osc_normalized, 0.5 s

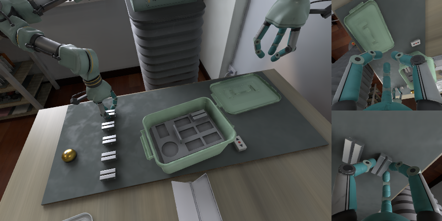R 353 -337 35, 0 0 -100, -100 10 0, 27, tips 0 -35 147, 12 6 146, -13 6 147. L 495 221 261, 0 0 -100, 99 12 0, 23, tips 0 20 146, 17 -10 146, -17 -10 146. Base. Camera 863 -173 554, -64 10 -76, 24 97 -7

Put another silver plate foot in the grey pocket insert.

[0.025, 0.034, 0.345, 0.000, 0.000, 0.000, 0.68, 0.000, 0.000, 0.000, 0.000, 0.000, 0.000, 0.000, 0.000, 0.000, 0.000, 0.000, 0.000, 0.000, 0.000, 0.000, 0.67, 0.000, 0.000, 0.000, 0.000, 0.000, 0.000, 0.000, 0.000, 0.000, 0.000, 0.000, 0.000]
